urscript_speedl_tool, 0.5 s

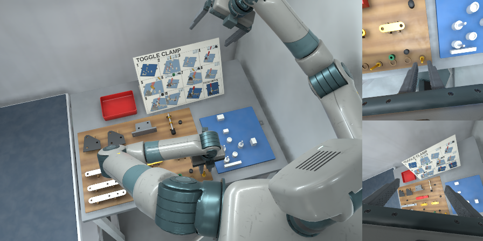R 93 735 777, -39 87 29, 88 45 -14, 128. L 90 1214 468, 0 100 0, 97 0 25, 26. Camera 1292, -1 86 51, 100 1 0

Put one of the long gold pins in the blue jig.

speedl(in_tool([0.000, 0.000, 0.000, 0.00, 0.00, 0.00]), a=5) # right
rq_move(0) # right
speedl(in_tool([0.001, 0.000, 0.002, 0.00, 0.00, 0.00]), a=5) # left
rq_move(202) # left
